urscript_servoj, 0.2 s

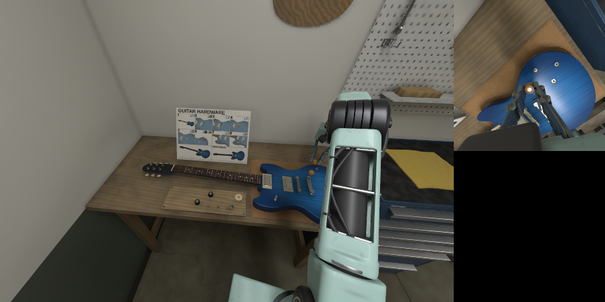R joints 1 52 -19 62 17 68 -2, 655 -123 132, 0 0 -100, -31 -95 0, 22. Torso joints 425. Base. Head 15 42. Camera 1 156 688, 72 19 -67, 26 -97 0
servoj([0.0249, 0.9159, -0.3357, 1.0849, 0.2888, 1.1824, -0.0338])
rq_move(214)
set_torso([0.425])
set_base([0.000, 0.000, 0.0000])
set_head([0.2615, 0.7332])

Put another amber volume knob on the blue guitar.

servoj([0.0743, 0.9886, -0.3343, 0.9775, 0.2923, 1.2103, -0.0408])
rq_move(228)
set_base([0.000, 0.000, -0.0003])
